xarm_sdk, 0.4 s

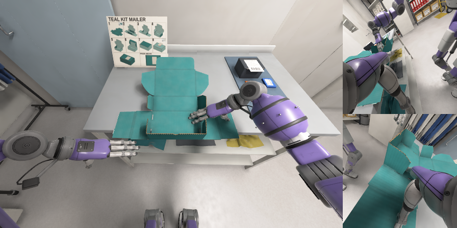R 459 -194 818, 0 -7 -100, 8 99 -7, 96, tips -2 -27 113, 26 139 103, 1 154 102, -17 145 98. L 276 221 859, 2 -11 -99, -24 96 -11, 96, tips 18 31 114, 27 -145 95, 5 -154 102, -17 -144 99. Base. Head 0 54. Camera 149 1 1326, 58 0 -81, 0 -100 0
right.set_servo_cartesian([458.9, -194.4, 818.2, -175.8, 0.4, 175.6])
right.set_gripper_position(850)
right.move_thumb(-2.0, -27.5, 113.0)
right.move_index(26.3, 138.8, 102.6)
right.move_middle(0.8, 153.6, 101.5)
right.move_ring(-17.2, 145.3, 97.5)
left.set_servo_cartesian([275.5, 220.8, 858.7, -173.8, -0.2, -166.0])
left.set_gripper_position(850)
left.move_thumb(17.5, 31.2, 113.9)
left.move_index(26.8, -145.3, 95.0)
left.move_middle(4.7, -153.7, 102.0)
left.move_ring(-17.3, -143.9, 99.2)
base.move(0.0, 0.0, 0.0)
head.move(0.0, 54.5)

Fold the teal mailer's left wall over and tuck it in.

right.set_servo_cartesian([458.1, -197.3, 811.1, -173.8, -0.1, 175.4])
right.move_thumb(-2.4, -26.5, 113.5)
right.move_index(27.5, 133.7, 107.6)
right.move_middle(-2.7, 147.5, 107.8)
right.move_ring(-17.2, 145.3, 97.6)
left.set_servo_cartesian([284.9, 292.4, 855.4, -174.1, 0.1, -165.9])
left.move_index(26.9, -145.4, 95.1)
left.move_ring(-17.4, -147.1, 94.8)
base.move(-0.1, -0.1, 0.0)
head.move(0.2, 54.4)
